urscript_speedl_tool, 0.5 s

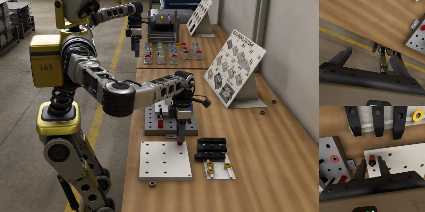R 85 637 1166, 0 100 0, 12 0 -99, 34. L -111 508 1790, 0 100 0, 21 0 -98, 110. Base. Camera 690, 1 41 91, 100 -2 0

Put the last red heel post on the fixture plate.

speedl(in_tool([-0.001, 0.001, 0.018, 0.00, 0.00, 0.00]), a=5) # right
rq_move(177) # right
speedl(in_tool([0.000, 0.000, 0.000, 0.00, 0.00, 0.00]), a=5) # left
rq_move(0) # left
set_base([0.000, 0.000, 0.000])
